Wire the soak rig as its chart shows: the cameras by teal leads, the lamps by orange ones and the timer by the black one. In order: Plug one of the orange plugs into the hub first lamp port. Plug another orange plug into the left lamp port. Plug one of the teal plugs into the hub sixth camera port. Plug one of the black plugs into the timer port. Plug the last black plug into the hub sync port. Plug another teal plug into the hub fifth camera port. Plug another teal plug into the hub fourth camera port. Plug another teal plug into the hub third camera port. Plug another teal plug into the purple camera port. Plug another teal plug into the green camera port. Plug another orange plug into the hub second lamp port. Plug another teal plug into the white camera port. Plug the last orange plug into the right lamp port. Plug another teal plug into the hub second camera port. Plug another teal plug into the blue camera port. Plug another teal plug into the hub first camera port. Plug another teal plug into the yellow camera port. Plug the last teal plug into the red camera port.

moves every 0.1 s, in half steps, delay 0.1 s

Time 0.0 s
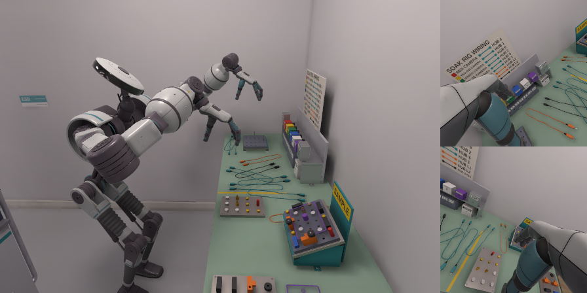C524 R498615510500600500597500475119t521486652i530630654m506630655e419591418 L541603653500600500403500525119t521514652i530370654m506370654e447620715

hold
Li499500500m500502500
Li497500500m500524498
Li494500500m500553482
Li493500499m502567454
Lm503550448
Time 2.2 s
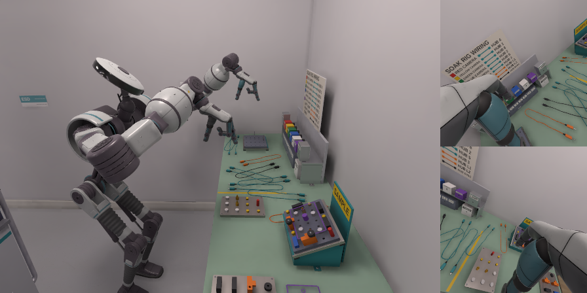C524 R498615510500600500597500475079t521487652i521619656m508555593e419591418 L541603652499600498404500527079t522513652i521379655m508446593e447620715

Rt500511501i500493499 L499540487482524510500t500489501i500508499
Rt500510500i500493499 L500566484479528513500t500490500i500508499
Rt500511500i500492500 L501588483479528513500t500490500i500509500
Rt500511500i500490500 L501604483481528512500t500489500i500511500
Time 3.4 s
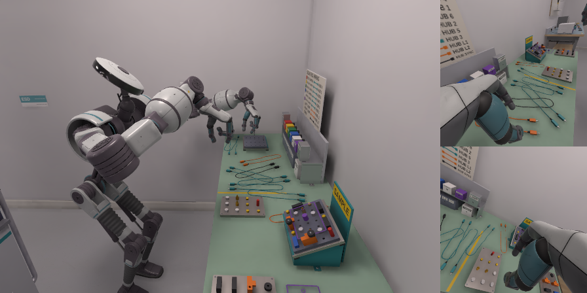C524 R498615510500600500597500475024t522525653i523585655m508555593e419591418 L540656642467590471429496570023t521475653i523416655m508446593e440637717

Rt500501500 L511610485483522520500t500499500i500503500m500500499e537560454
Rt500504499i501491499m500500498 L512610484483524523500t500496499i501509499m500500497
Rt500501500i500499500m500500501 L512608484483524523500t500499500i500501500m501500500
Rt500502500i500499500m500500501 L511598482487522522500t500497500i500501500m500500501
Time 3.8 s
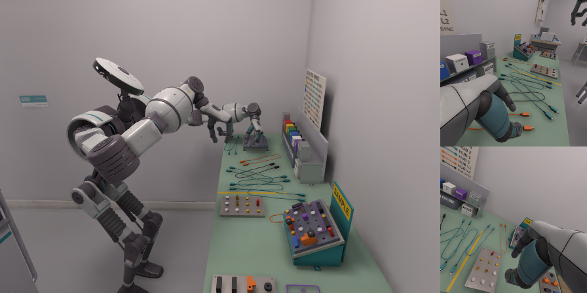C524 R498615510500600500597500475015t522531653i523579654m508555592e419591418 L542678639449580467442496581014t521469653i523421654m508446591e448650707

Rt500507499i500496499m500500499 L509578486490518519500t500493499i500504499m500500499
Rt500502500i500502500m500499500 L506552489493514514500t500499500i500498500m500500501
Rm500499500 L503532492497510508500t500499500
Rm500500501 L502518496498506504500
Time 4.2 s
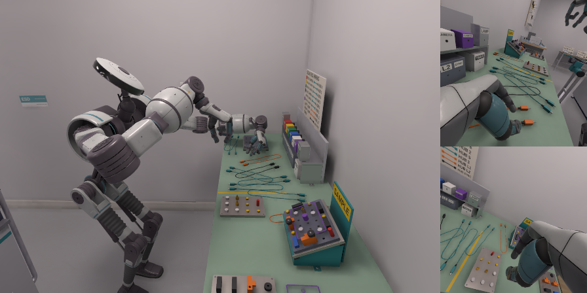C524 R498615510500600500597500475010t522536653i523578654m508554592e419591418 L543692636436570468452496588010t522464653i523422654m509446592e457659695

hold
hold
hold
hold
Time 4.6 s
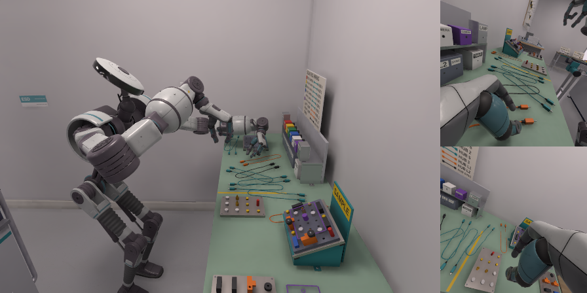C524 R498615510500600500597500475013t522535653i523581655m508554593e419591418 L543694636435569469454496589012t521465653i523418654m509446593e459660692

L479504489501504502500
L460508479501506502500
L448514474502508499500e473506527
L455516479502508499500
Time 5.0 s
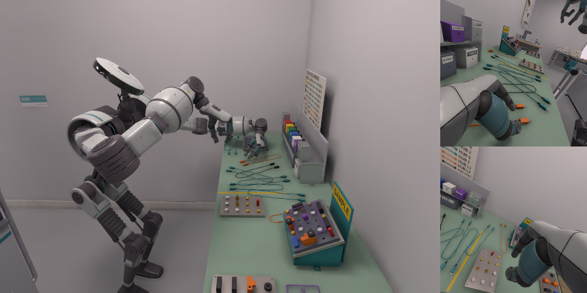C524 R498615510500600500597500475013t522535653i523581655m508554593e419591418 L538695633434569471456495590012t521465653i523418654m509446593e457661693

L468522485
L485526492
L497524497
L500520500
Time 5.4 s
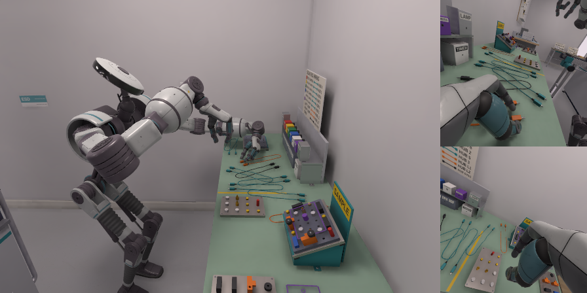C524 R498615510500600500597500475013t522535653i523581655m508554593e419591418 L532699630433570474459495591012t521465653i523418654m509446593e453663697

L500512500
hold
hold
hold
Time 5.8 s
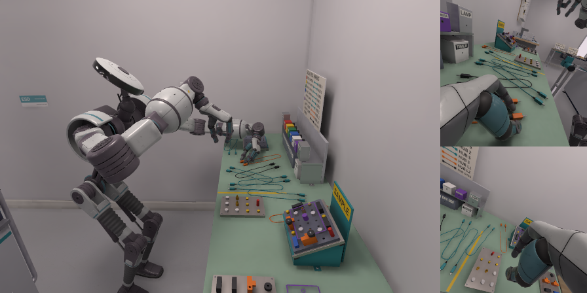C524 R498615510500600500597500475013t522535653i523581655m508554593e419591418 L532701630433570474459495591012t522465653i523419654m509446593e452664696

L500504500i499500501
L500506500
L500508500
hold
Li499498500
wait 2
L498506501t500497500i500504500
L498504501t499495500
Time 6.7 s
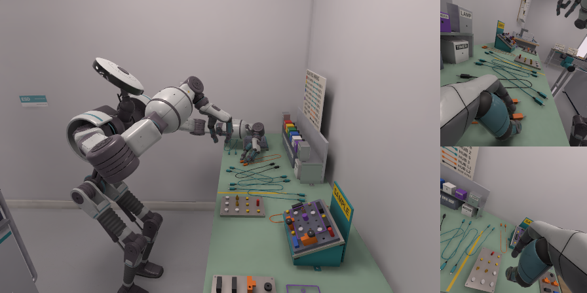C524 R497615510500600500597500475013t522535653i523581655m508554593e419591418 L533701630433570473459496591012t522465653i523420655m509446593e453664696

Li500505500
Lt499495500i500506500
L500504500500500500500t499495500i500505500
Li501506500
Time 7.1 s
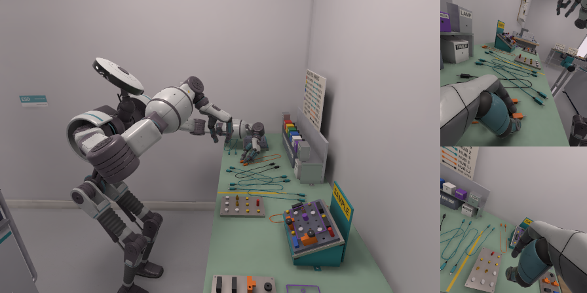C524 R497615510500600500597500475013t522535653i523581655m508554593e419591418 L532701630433570473459495591004t522460653i524425655m509446593e452664696

Lt499495500i501506500
Lt499498499i500502499
Lt499493498i501506498m500500498
Lt500488496i502511496m500501496
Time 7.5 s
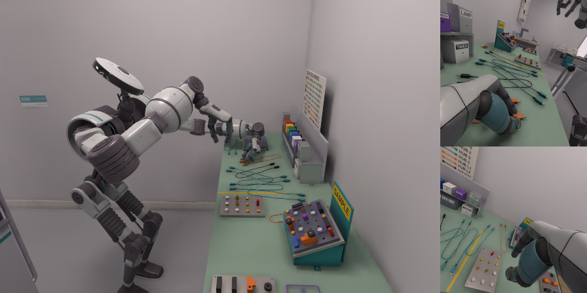C524 R498615510500600500597500475013t522535653i523581655m508554593e419591418 L533701630433570473459495591001t523459654i524428655m509446593e453664696

Lt500485495i502514495
Lm500500496
Lt500485495m500500496
Lm500500496
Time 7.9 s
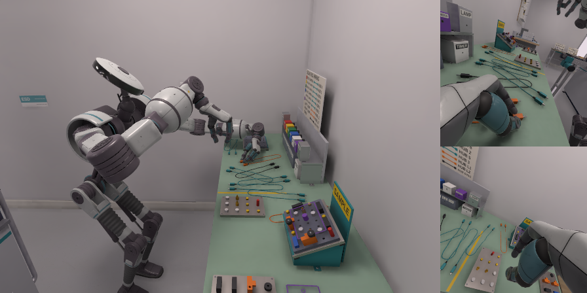C524 R497615510500600500597500475013t522535653i523581655m508554593e419591418 L532701630433570473459495591000t523457653i524430655m509446589e452664696

Lm500500496
L500496500m500500496
L500484500
L503462503500498500500t500488497i502512496m500500496
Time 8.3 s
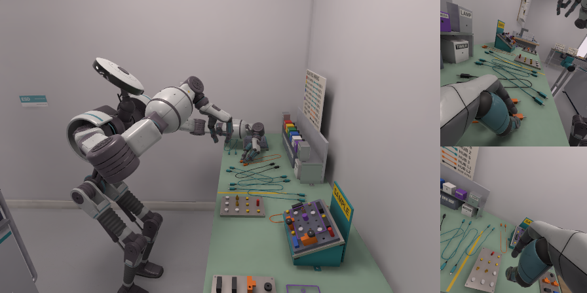C524 R498615510500600500597500475013t522535653i523581655m508554593e419591418 L532701630433569473459495591000t522457653i524429655m509446583e452664696

L507440508500494500500t501493498i501508498
L512422516503486500500t501494498i501506498m500499497
L517410528504476502500m500498498e485454540
L523412538504466502500t501493499m500498499
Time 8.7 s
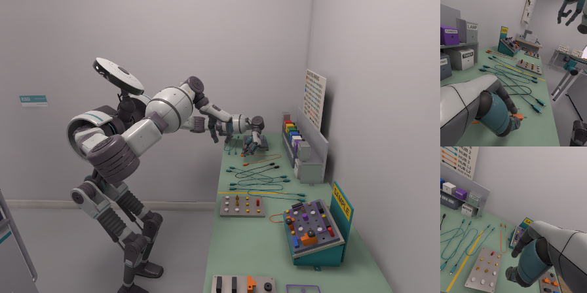C524 R498615510500600500597500475013t522535653i523581655m508554593e419591418 L534688632435570470453494588000t521458653i524429655m509446580e452660699

L527424546504460502500i501507498
L527440546504458502500
L528452547505458503500t502491497i501509497
L528462544505460503500t502490497i502510497
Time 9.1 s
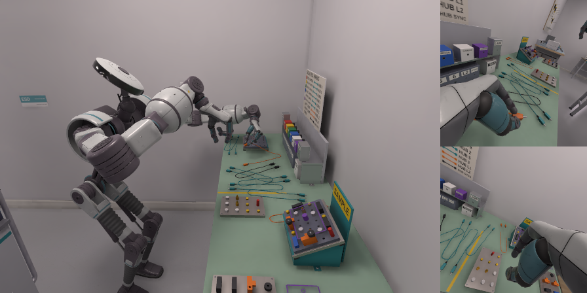C524 R498615510500600500597500475013t522535653i523581655m508554593e419591418 L540673641444570456431490572001t521457654i524429655m509444579e446651708

L528468544505460503500t502488496i502512496
L526472544504458502500t502487496i502513496
L524476545503458503500t502486495i502514495m500500499
L523478544503460503500
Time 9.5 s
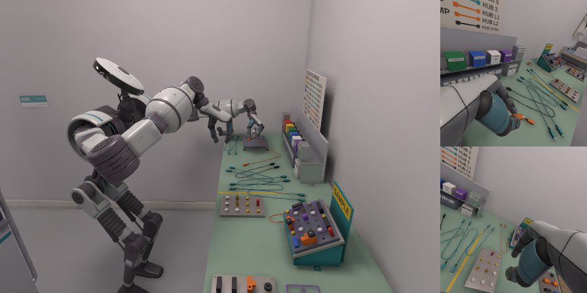C524 R498615510500600500597500475013t522535653i523581655m508554593e419591418 L546667649457571444414486549000t522457653i524429655m509444579e439644715

L524482545504460505500t503486496
L524484543504458505500e462448533
L524488543501458504500
L521488542501458504500
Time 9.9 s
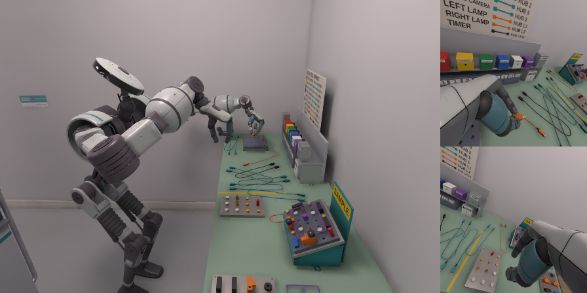C524 R498615510500600500597500475013t522535653i523581655m508554593e419591418 L551663658471571435404482523000t522457653i524429655m509444578e432636722

L520490544501458504500
L520492544501458504500
L520492541501458504500
L520494541501460504500
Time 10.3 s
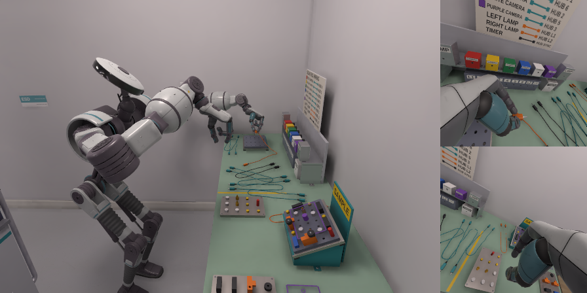C524 R498615510500600500597500475013t522535653i523581655m508554593e419591418 L556661667488570430403478494000t522457653i524429655m509444578e425626727

L520494541500460503500
L519498542498458504500
L517500541498458504500
L517498538500458503500
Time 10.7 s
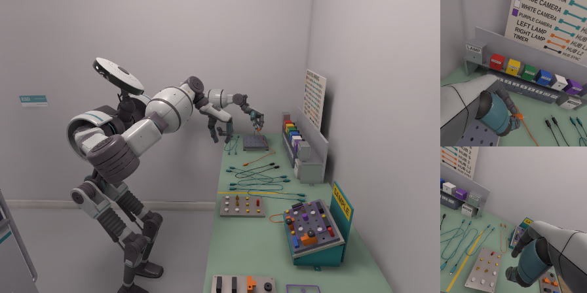C524 R498615510500600500597500475013t522535653i523581655m508554593e419591418 L561660675507569428409475467000t522457653i524429655m509444578e420618729

L517500538500458503500
L517504538497458503500
L517508538497460503500
L519508537497460503500
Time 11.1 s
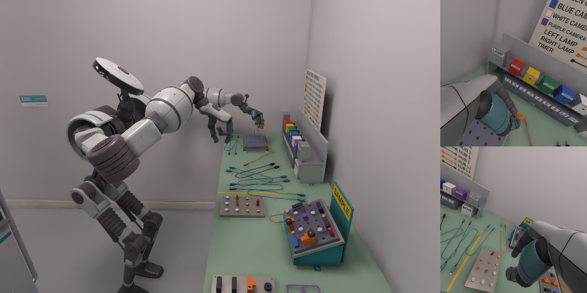C524 R498615510500600500597500475013t522535653i523581655m508554593e419591418 L565661683526568432423472443000t522457653i524429655m509444578e418613730

L520510535497458503500
L522514534498458501500
L523518533498458501500
L526522533497458500500
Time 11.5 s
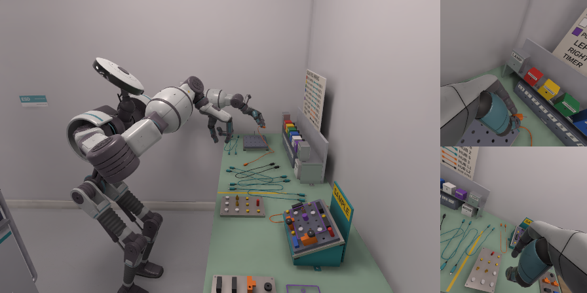C524 R498615510500600500597500475013t522535653i523581655m508554593e419591418 L570663691543568440442470424000t522457653i524429655m509444578e418614730

L529528533496458501500
L532536530496458501500
L538544528497458500500
L547558523497458500500e552580465
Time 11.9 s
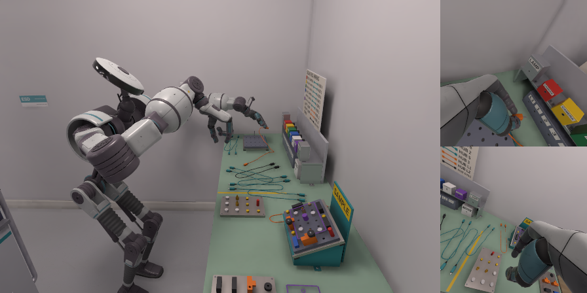C524 R498615510500600500597500475013t522535653i523581655m508554593e419591418 L576668698558566452466467412000t522457653i524429655m509444578e422623728

L554572519497458500500
L556578512497464500500t504486496
L549574505500474500500
L538556501500482500500
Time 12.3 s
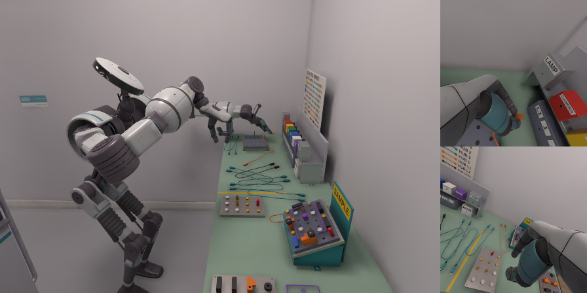C524 R498615510500600500597500475013t522535653i523581655m508554593e419591418 L587682703569565467489464407000t522457653i524429655m509444578e433639720

L526540499
L514522498502494499500t502488496i502511496
L506512498t502489497i502510497
Lt502493498i501505498
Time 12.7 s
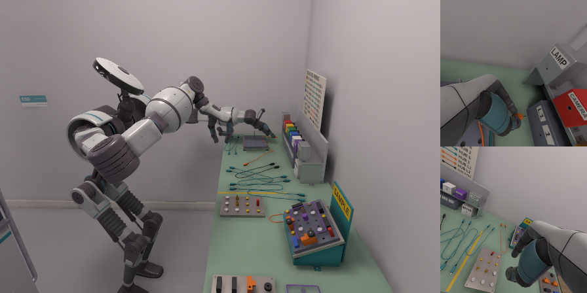C524 R498615510500600500597500475013t522535653i523581655m508554593e419591418 L592689703571565472495465407000t523457653i524429655m509444578e439647714

Lt501494498m500500501
Li500506498
hold
L504500499
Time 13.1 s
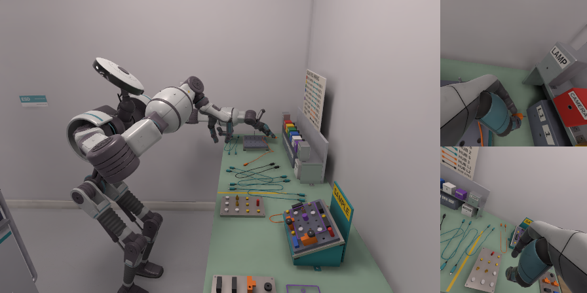C524 R498615510500600500597500475013t522535653i523581655m508554593e419591418 L592689703571565472496465407001t524457653i524428655m509444579e439648714

L513502499
L521504497499500498500
L527506497500500497500
L526506496500500497500
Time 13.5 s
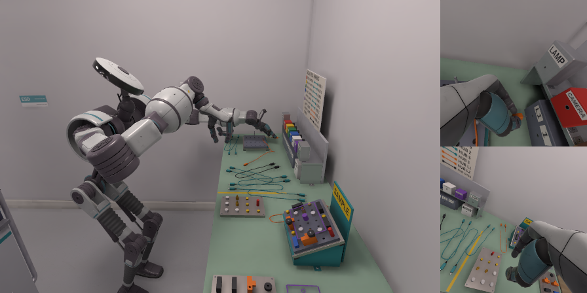C524 R498615510500600500597500475013t522535653i523581655m508554593e419591418 L594690703571564472495464407000t524457653i524428655m509444579e441649712

L521504497
L517500498
hold
hold
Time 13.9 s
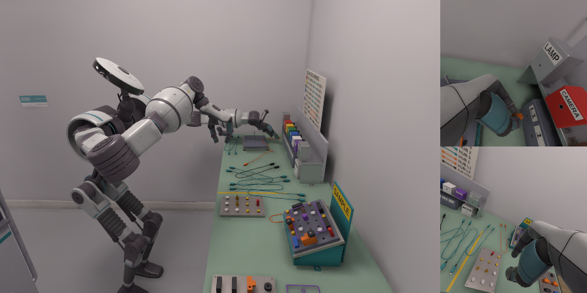C524 R498615510500600500597500475013t522535653i523581655m508554593e419591418 L599691702572564472495464407000t524457653i524428655m509444579e445652709

hold
L500502500500500497500
L503504500
L506508500
L507508502
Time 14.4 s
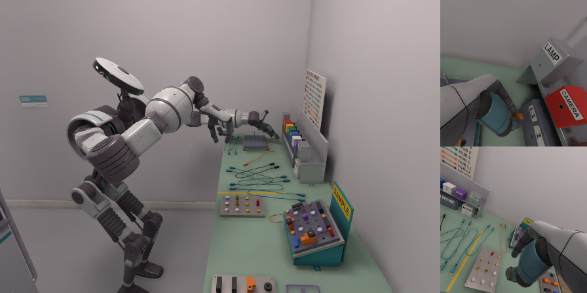C524 R498615510500600500597500475013t522535653i523581655m508554593e419591418 L599691702572563472494465407000t524457653i524428655m509444579e445652708

L507506499
L507504499
L507502499
L506502500t500495499i501508498
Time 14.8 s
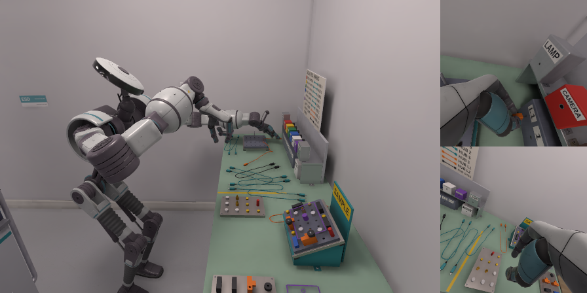C524 R498615510500600500597500475013t522535653i523581655m508554593e419591418 L601692702573563472494465407000t524457653i524428655m509444579e446653707

hold
hold
Lt500493498i501507498
Lt500492498i501508498
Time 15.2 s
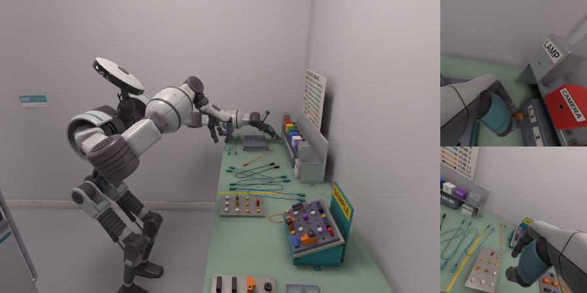C524 R498615510500600500597500475013t522535653i523581655m508554593e419591418 L601692703573563472495465407001t523458653i524429655m509444579e446653707

Lt500493498i501507498
hold
Lt501492498i502509497
Lt501490498i502510497
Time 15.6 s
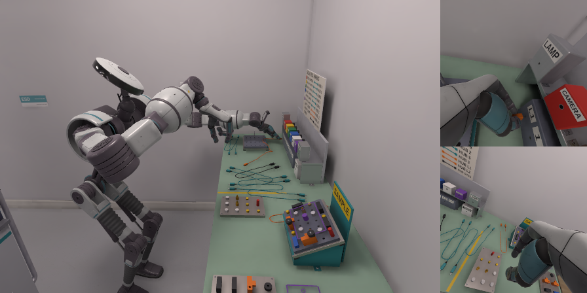C524 R498615510500600500597500475013t522535653i523581655m508554593e419591418 L601692703573563472495465407001t523457653i524429655m509444579e446653707

L506500498t500493499i501507498e504496499
L509502498t501492498i501509497e509496495
L512502495t501490497i501511496m500500499
L512504495t502489496i502512496
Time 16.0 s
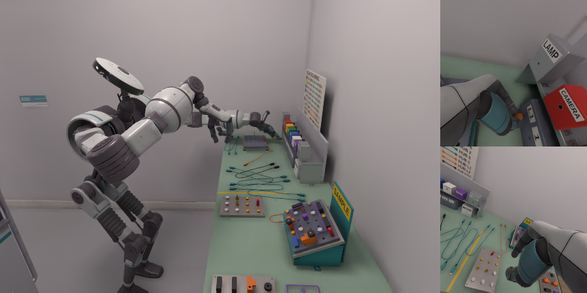C524 R497615510500600500597500475013t522535653i523581655m508554593e419591418 L602692703573563472495465407000t522457654i524429655m509444579e447653707

Lt503487496i502513496
Lt503485495i502514495
Li503515495
hold
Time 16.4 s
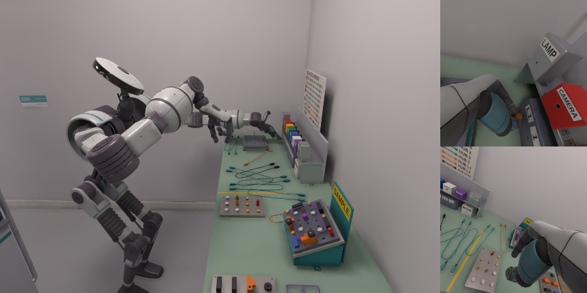C524 R498615510500600500597500475013t522535653i523581655m508554593e419591418 L603692702573563472495465407000t522457653i524429655m509444578e448653706

hold
hold
hold
hold
